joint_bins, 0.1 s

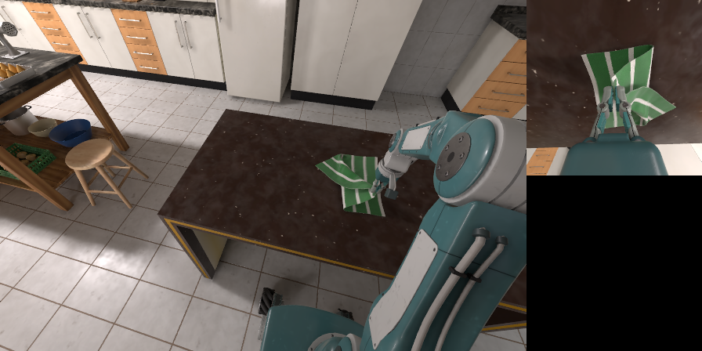R joints 9 29 102 1 49 -10, 520 -80 103, 1 0 -100, 0 100 0, 3. Base. Camera 17 174 679, 62 16 -77, 25 -97 0

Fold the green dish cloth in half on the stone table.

132 131 133 128 120 123 18 128 128 128
